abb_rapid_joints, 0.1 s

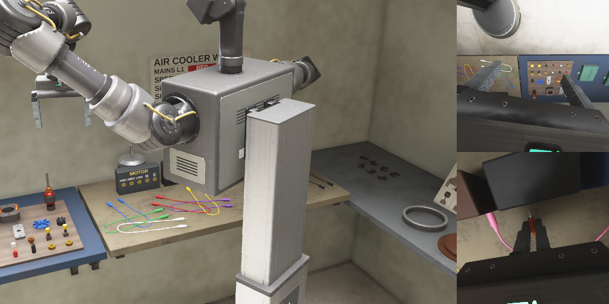R joints 65 77 -108 87 -37 -10 -55, 396 -629 53, 19 -9 -98, -44 -90 0, 11. L joints 154 45 -121 134 -73 42 133, 360 302 505, 0 0 -100, 64 77 0, 110. Torso joints 864. Base. Camera -737 1063 969, 55 -74 -39, -80 -60 2
T_ROB_R: MoveAbsJ [65.2,76.8,-108.1,86.5,-37.4,-10.2,-55.3], vmax, fine, tool0;
T_ROB_R: g_MoveTo 10.6;
T_ROB_L: MoveAbsJ [153.7,44.8,-121.0,133.7,-73.2,42.5,133.0], vmax, fine, tool0;
T_ROB_L: g_MoveTo 110.0;
Set_torso [863.6];
Set_base [0.0,0.0,0.0];

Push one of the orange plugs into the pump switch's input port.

T_ROB_R: MoveAbsJ [65.5,75.5,-107.8,84.1,-38.2,-9.2,-55.8], vmax, fine, tool0;
T_ROB_R: g_MoveTo 6.8;
